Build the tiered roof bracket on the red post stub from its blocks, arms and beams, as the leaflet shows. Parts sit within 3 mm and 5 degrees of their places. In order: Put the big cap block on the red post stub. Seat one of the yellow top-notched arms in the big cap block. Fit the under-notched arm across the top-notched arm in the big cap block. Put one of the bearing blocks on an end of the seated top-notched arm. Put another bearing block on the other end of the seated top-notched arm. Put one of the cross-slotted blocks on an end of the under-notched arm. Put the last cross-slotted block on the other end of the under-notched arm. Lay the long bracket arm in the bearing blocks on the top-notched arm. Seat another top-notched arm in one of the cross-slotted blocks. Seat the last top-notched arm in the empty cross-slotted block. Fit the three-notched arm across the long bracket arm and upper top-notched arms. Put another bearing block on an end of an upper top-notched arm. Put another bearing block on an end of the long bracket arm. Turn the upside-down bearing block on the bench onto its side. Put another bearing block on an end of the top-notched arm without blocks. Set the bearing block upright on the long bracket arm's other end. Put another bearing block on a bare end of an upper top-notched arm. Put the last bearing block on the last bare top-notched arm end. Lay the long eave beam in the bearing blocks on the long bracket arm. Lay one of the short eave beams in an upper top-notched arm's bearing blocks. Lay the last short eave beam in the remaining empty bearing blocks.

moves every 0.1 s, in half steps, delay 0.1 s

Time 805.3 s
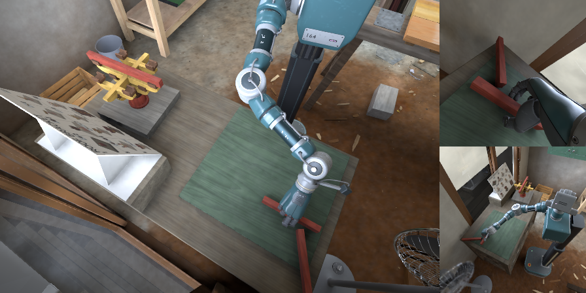C562 R560707292500600500449500414042t515518624i524575625m506575625r490540566l478539559e530644387

R505500504502500501500t500512500i500490500m500489500
R505500504t500512500i500489500m500488500
Rt500511500i500489500m500488500
Rt500502500i500497501m500499500
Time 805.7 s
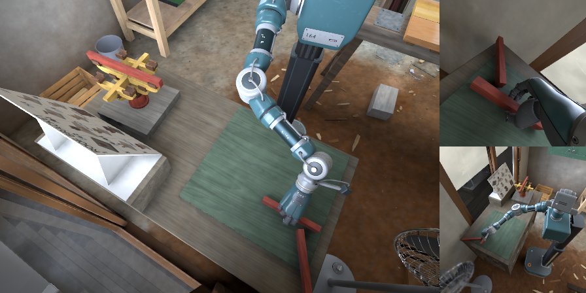C562 R560707292500600500449500414018t515530625i524564625m507563625r490540566l478539559e531643386

Rt500505499i499499500m500498499r500500499
Rt501512496i499497498m499496497r500500497l501500497
Rt502516494i499494497m499493497
R504492506r500500497
R504480506t501515495i499491498m500491497r500500497l501500498
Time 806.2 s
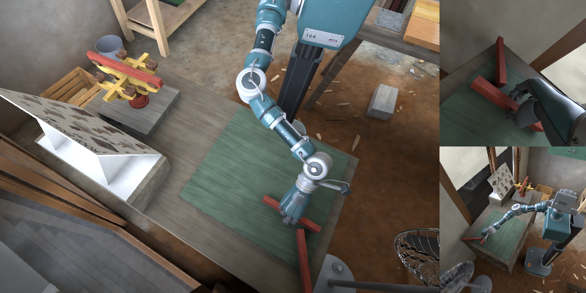C562 R560707292500600501449500414015t515533624i524564625m506563625r490540563l479539557e531643386

R504468506t501514496l501500498
R504462506r500500497l500500498
R499458508l500500498
R489454513t501516495i499493498r499500497l500500498
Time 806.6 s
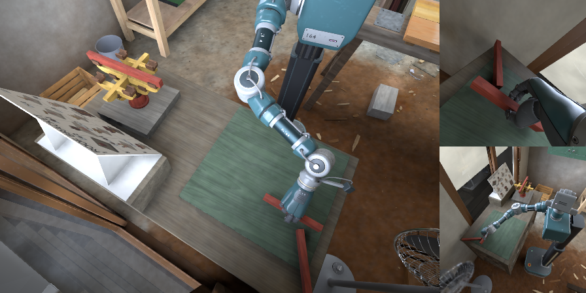C562 R560700293500600500449500414015t515532624i524562625m506562625r491540560l479539554e528640386

R469450527
R445448543m499493497r500501498l500501498e430482527
R426446555e414482540
R417446563500498500500e411482550
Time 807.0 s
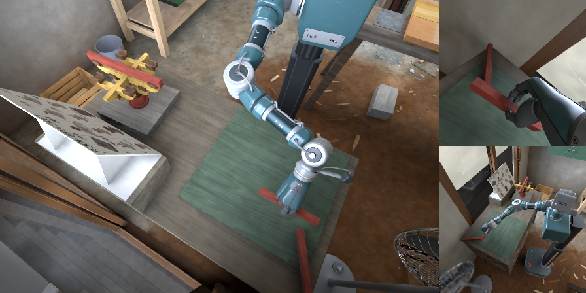C562 R550689299499600500449500414015t515532624i524562625m506562625r490541558l479540552e513636392

R416448564r499501499l500501499e415482556
R419446561503498499500e422482558
R420448560e430482561
R418452559r500501499l500501500e431480570
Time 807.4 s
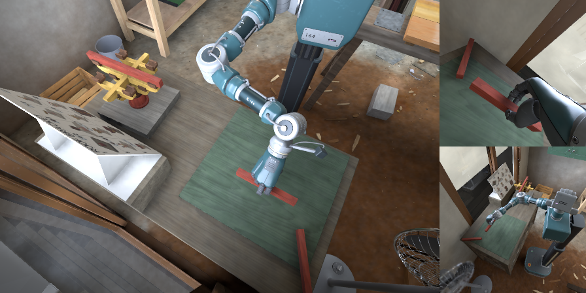C562 R531678312500600500450500413015t515532624i524562625m506562625r490542557l478541551e495630405

R416454558502498501500
R418454559
R418452559
R417454561
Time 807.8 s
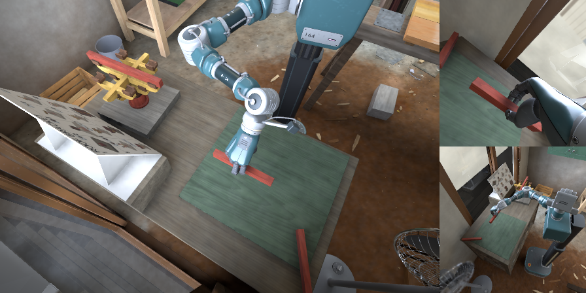C562 R512667324500600500451500413015t515532624i524562625m506562625r490542556l478542551e482625421

R417456563502498501500
R416462564e464482583
R413466566
R412466563
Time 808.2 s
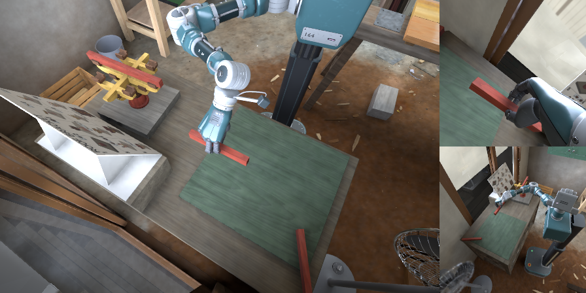C562 R492659338500600500452500412015t515532624i524562625m506562625r490542556l478542551e474620440

R411468560503498499500
R412470557
R414474557
R414476557
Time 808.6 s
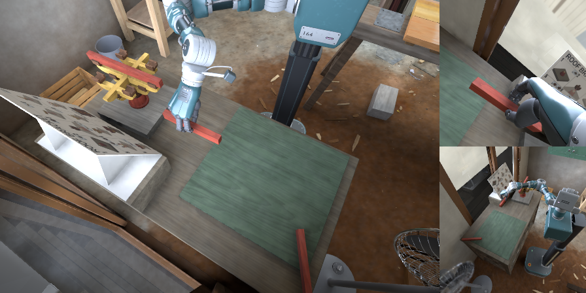C562 R471652352500600500452500412015t515532624i524562625m506562625r490542556l478542551e471618457

R411476560500498500500e499494559
R409478564e501492554
R408480568500498500500
R413482567
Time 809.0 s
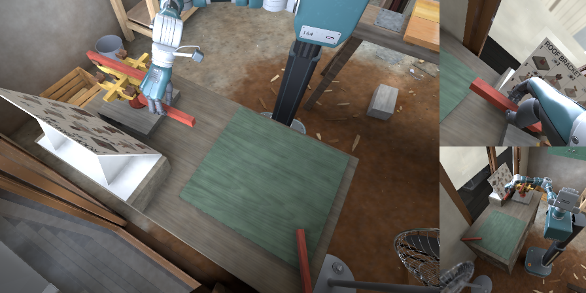C562 R450647365500600500453500412015t515532624i524562625m506562625r490542556l478542551e471615472

R414484564500496500500
R415486560
R418488559502496501500
R423488556501494503500
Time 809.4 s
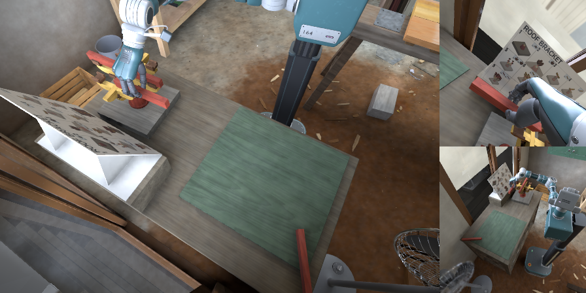C562 R428644380500600500454500411015t515532624i524562625m506562625r490542556l478542551e473614480

R432486551501490503500t500515495i498492497r500501500
R438486545500488504500
R458488531500486504500
R485496511
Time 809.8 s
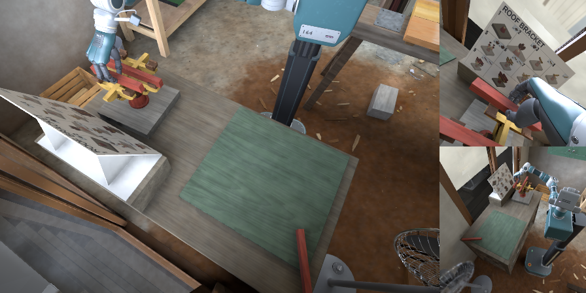C562 R407643394501600500454500411015t514532624i523562625m506562625r490543556l478542551e473613481

R514506492500484506500
R537518476
R548516465
R553506462
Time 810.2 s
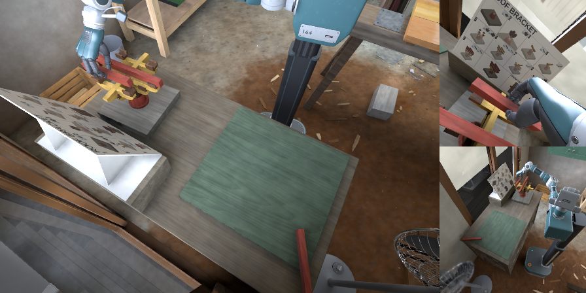C562 R400648399501600500454501411015t514532624i523562625m506562625r490543556l478542551e473614481

R555496463
R553490462
hold
R555486463500482504500
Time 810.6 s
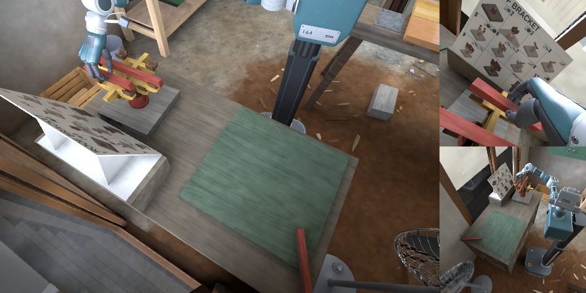C562 R400650399501600500454500411015t514532624i523562625m506562625r490543556l478542551e473614481

hold
hold
hold
R556490464498482512500
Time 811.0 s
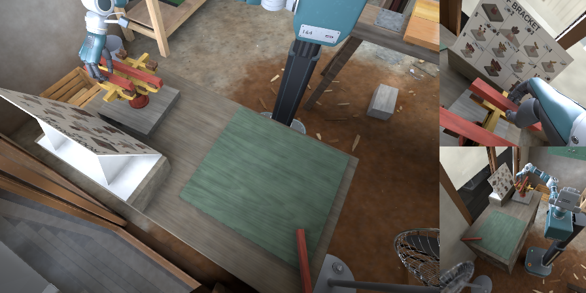C562 R400650399501600500454501411015t514532624i523562625m506562625r490543556l478542551e473614481

R561496463496482518500
R560496467497482514500
R553494469
hold
